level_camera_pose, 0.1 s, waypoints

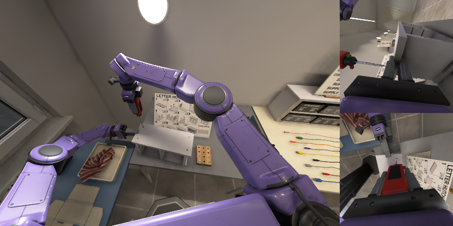R -171 408 409, 0 100 0, 13 0 99, 46. L -201 595 374, 100 0 -6, 0 100 0, 16. Base. Head -10 48. Camera 759, 0 74 67, 100 0 0
R457602352500600500513500599046 L450649344600500494500600500016 B500500500 E500500

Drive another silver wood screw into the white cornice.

R457602353500600500513500599036 L450649344600500493500600500000 E502500
